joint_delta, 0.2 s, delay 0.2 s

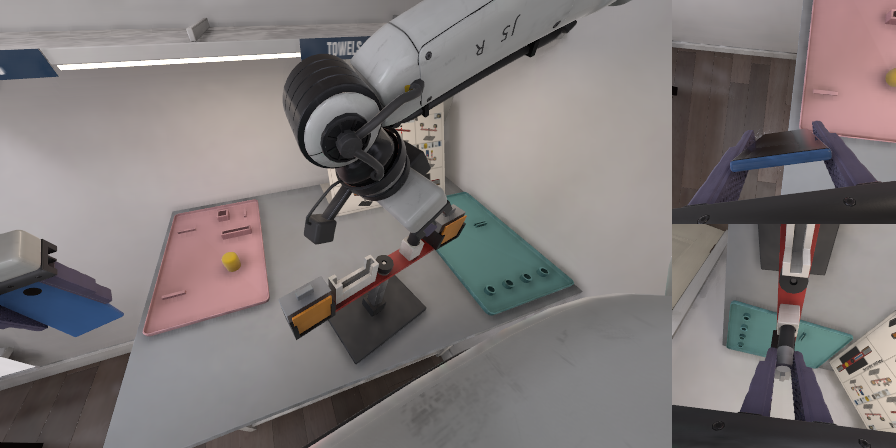R joints 139 28 -121 128 -66 104 -13, 322 -271 1105, 6 -64 -76, 100 9 1, 18. L joints 92 62 -83 115 -98 90 -120, 468 285 1012, 24 3 -97, 13 -99 0, 71. Torso joints 391. Base. Head -25 45. Camera 144 -34 1362, 64 -30 -71, -42 -91 0

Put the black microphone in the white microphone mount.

R500500500500500500500514 L500500500500500500500490 B500500500
